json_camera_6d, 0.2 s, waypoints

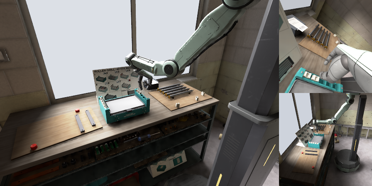R 41 -41 1170, -6 92 38, 95 -6 29, 16, tips 19 31 149, 20 81 150, 8 52 90, -13 48 79. Base. Camera 633, -1 -90 -44
{"arm": {"position": [0.041, -0.041, 1.170], "rotation": [-0.292, -0.383, 0.876, 0.954, -0.057, 0.293], "gripper": 0.016, "thumb": [0.019, 0.031, 0.149], "index": [0.020, 0.081, 0.150], "middle": [0.008, 0.052, 0.090], "ring": [-0.013, 0.048, 0.079]}, "base": [0.000, 0.000, 0.000]}

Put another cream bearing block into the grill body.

{"arm": {"position": [0.088, -0.043, 1.182], "rotation": [-0.291, -0.381, 0.877, 0.955, -0.058, 0.291], "gripper": 0.017, "thumb": [0.019, 0.031, 0.149], "index": [0.020, 0.081, 0.150], "middle": [0.008, 0.052, 0.090], "ring": [-0.013, 0.048, 0.080]}, "base": [0.000, 0.000, 0.000]}
